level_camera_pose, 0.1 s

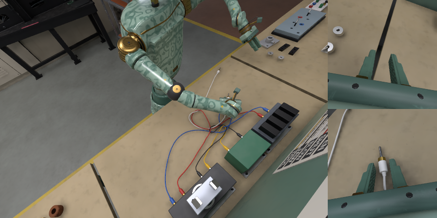R 273 779 550, 22 62 75, 96 -1 -28, 28. L 489 645 832, 54 64 -55, -71 0 -70, 28. Base. Camera 1596, -14 82 55, 99 17 0
R568695387522562575596499472028 L622661458554564445429500430028 B500500500

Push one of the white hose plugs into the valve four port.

R568695387522562575596499472000
